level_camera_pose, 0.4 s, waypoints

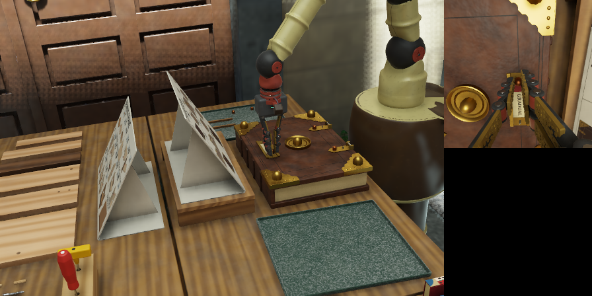R 107 741 1404, 0 100 0, -97 0 -22, 12. Base. Camera 1720, -3 46 89, 100 7 0
R527685601500600500403500478012 B500500500

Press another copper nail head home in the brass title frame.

R527684601500600500403500477000
